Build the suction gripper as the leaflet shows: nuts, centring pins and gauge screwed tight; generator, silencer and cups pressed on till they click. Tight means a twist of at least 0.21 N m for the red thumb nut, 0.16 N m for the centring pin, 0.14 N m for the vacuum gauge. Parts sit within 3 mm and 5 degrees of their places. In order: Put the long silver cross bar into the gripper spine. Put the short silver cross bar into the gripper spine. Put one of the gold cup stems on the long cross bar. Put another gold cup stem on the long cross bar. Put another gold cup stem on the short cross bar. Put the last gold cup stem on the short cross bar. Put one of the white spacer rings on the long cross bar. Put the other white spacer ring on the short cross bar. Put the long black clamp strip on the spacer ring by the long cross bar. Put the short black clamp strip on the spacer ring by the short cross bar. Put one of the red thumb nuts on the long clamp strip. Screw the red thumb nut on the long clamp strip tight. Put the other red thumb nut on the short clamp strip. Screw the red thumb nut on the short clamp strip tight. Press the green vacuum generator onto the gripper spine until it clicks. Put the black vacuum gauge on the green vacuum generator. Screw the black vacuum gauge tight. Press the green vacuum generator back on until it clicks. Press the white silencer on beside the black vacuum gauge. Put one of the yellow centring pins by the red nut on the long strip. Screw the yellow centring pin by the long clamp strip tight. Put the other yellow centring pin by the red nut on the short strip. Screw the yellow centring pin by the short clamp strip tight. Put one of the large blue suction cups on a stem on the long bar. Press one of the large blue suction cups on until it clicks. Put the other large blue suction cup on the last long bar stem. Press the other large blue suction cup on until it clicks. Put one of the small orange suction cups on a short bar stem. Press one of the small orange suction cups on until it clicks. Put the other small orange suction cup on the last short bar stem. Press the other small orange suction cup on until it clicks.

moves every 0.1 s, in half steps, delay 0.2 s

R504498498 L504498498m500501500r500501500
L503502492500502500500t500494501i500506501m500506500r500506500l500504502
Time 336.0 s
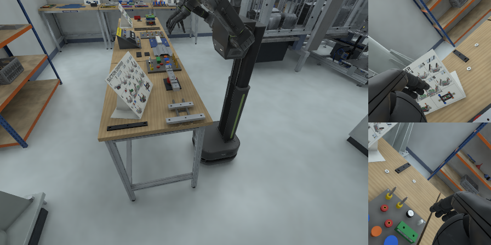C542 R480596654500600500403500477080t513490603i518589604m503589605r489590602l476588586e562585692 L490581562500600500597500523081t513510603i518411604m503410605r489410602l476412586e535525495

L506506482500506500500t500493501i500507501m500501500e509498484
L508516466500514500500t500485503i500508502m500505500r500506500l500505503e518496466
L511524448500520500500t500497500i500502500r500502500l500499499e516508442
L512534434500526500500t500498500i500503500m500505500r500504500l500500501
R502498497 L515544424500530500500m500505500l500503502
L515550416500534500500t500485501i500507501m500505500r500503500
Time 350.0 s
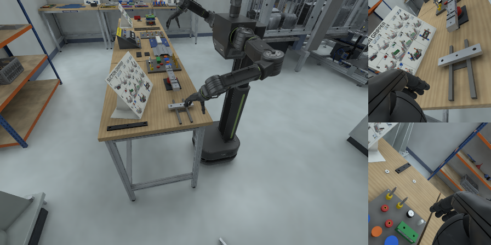C542 R480596654500600500403500477080t513490603i518589604m503589605r489590602l476588586e562584692 L519633423500600500577500436081t513510603i518412605m503410605r489410602l477412586e601578437

L526484469500466500500
L526484469499466502500
L526484469499466502500
L527484470500464500500
L527484470500464500500e532510511
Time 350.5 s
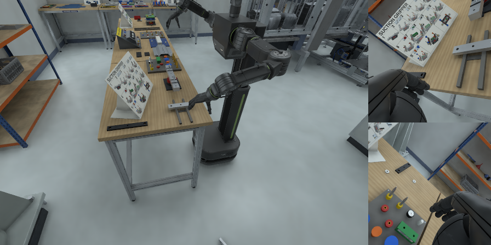C542 R480596654500600500403500477080t513490603i518589604m503589605r489590602l476588586e562584692 L524630416500600500591500458081t513510603i518412605m503410605r489410602l477412586e609578438

L530484473500464500500
L530484473500466500500
L530484473500466500500
L529486474500466500500
L529488474500466500500
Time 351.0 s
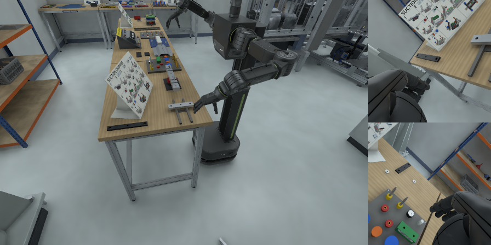C542 R480595654500600500403500477080t513490603i518589604m503589605r489590602l476588586e562584692 L530627410500600500599500484081t513510603i518412605m503410605r489410602l477412586e616580441

L531488476500464500500
L531488478500464500500
L530488483500466500500
L530490483499466502500
L529492484500466500500e526504515
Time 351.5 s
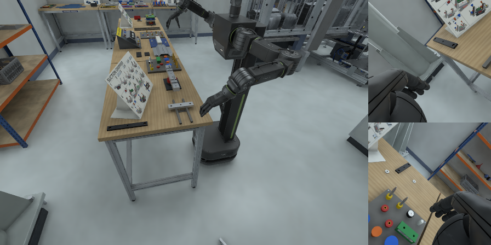C542 R480595654500600500403500477080t513490603i518589604m503589605r489590602l476588586e562584692 L536624404500600500599500510081t513510603i518412605m503410605r489410602l477412586e622579444

L531494486500464500500
L531494488500464500500
L533496490498464499500
L532496491498466499500
L529496494500470500500
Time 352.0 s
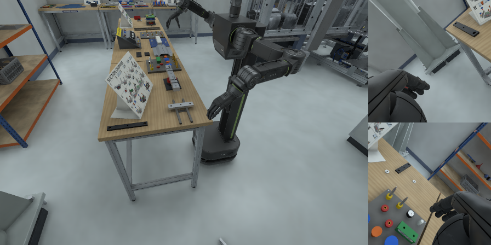C542 R480595654500600500403500477080t513490603i518589604m503589605r489590602l476588586e562584692 L543623401500600500593500536081t513510603i518412605m503410605r489410602l477412586e628579447

L525496496500472500500
L520496497500478500500
L514498498500484500500
L510500500
L504500501500496500500
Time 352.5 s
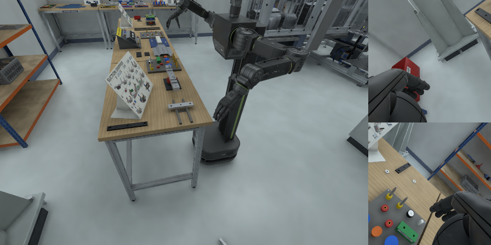C542 R480595654500600500403500477080t513490603i518589604m503589605r489590602l476588586e562584692 L548622400500600500584500554081t513510603i518412605m503410605r489410602l477412586e632578449

hold
hold
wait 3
L500500503
hold
hold
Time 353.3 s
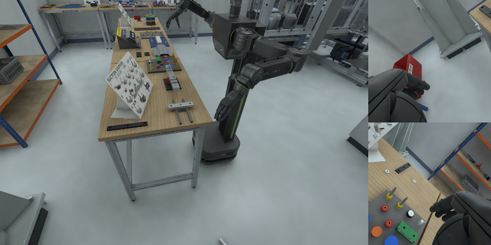C542 R480595654500600500403500477080t513490603i518589604m503589605r489590602l476588586e562584692 L548622400500600500583500555081t513510603i518412605m503410605r489410602l477412586e632578450

hold
L503500502501498498500
L509498504502494494500
L516498509506488489500
L520496513508482486500
L528498516509478482500e501496498
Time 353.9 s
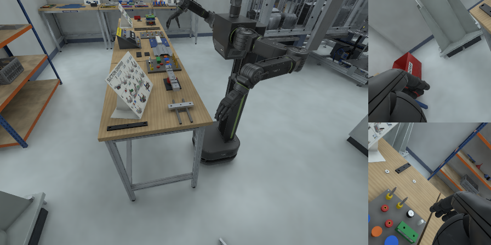C542 R480595654500600500403500477080t513490603i518589604m503589605r489590602l476588586e562584692 L549623401503600501582497558081t513510603i518412605m503410605r489410602l477412585e632577450

L532498517510474480500
L534498518511474478500
L533498520511472478500
L533500520511474476500e497470498
Re500498500 L533498520511472476500e492460497
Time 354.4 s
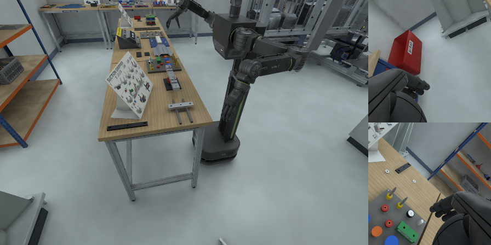C542 R480595654500600500403500477080t513490603i518589604m503589605r489590602l476588586e562584692 L556622405516598511568481571081t513510603i518412605m503410605r489410602l477412585e633576450

L534498518512474477500e492456497
Re497506500 L534500518512472477500e490462497
L534500515511474478500e488462496
Re497506500 L534502515512474477500e485464496
L532500514511474478500e484462495
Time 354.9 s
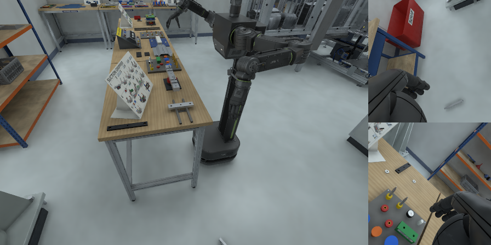C542 R480596654500600500403500477080t513490603i518589604m503589605r489590602l476588586e562584692 L564622409529593523548465581081t513510603i518412605m503410605r489410602l477412585e631568449

L532504517511472478500e480456497
L528502516510474480500e478450499
L526502515509478482500e477450500
L522500511506484485500e480460500
L518500509506488489500e486472499
